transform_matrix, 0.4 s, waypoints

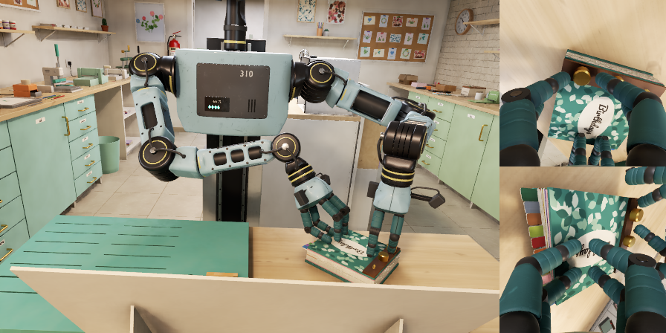R 395 248 53, 39 51 -77, 47 61 64, 7, tips 19 -9 129, 19 14 131, -19 14 131, -19 -9 129. L 429 344 63, 0 -1 -100, 89 -45 0, 26, tips 18 21 131, 19 -21 131, -19 -56 131, -19 56 131. Base. Camera 1062 39 441, -94 2 -33, 0 100 4
right matrix: -0.790 0.472 0.392 0.395 0.613 0.606 0.506 0.248 0.001 0.640 -0.768 0.053; gripper: 0.007; thumb: 0.019 -0.009 0.129; index: 0.019 0.014 0.131; middle: -0.019 0.014 0.131; ring: -0.019 -0.009 0.129
left matrix: 0.450 0.893 -0.001 0.429 0.893 -0.450 -0.008 0.344 -0.008 0.003 -1.000 0.063; gripper: 0.026; thumb: 0.018 0.021 0.131; index: 0.019 -0.021 0.131; middle: -0.019 -0.056 0.131; ring: -0.019 0.056 0.131
base: 0.000 0.000 0.000

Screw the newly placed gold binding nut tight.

right matrix: -0.789 0.471 0.394 0.396 0.614 0.607 0.504 0.248 -0.002 0.639 -0.769 0.050; gripper: 0.012; thumb: 0.019 -0.015 0.131; ring: -0.019 -0.014 0.130
left matrix: -0.465 0.885 0.005 0.445 0.885 0.465 -0.002 0.344 -0.004 0.003 -1.000 0.062; thumb: 0.018 0.021 0.130
